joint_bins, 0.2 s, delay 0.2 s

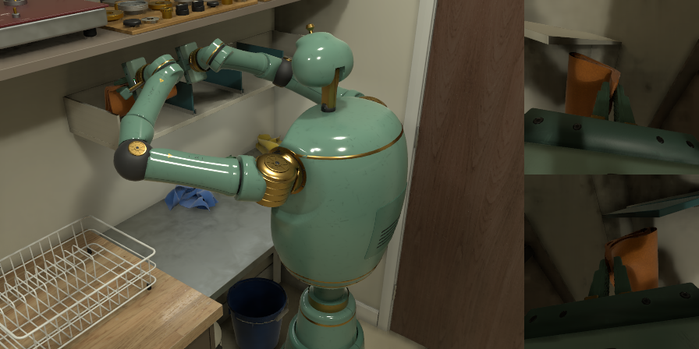R joints 107 3 -70 86 73 -117 19, 576 34 1439, 93 0 -36, -36 0 -93, 9. L joints 112 50 -77 110 79 -92 -2, 575 231 1440, 93 0 -36, 36 0 93, 8. Torso joints 440. Base. Camera -600 1105 1919, 54 -70 -48, -79 -61 -1

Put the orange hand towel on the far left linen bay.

127 123 127 108 118 147 111 17 122 120 128 111 119 140 119 16 128 128 128 128
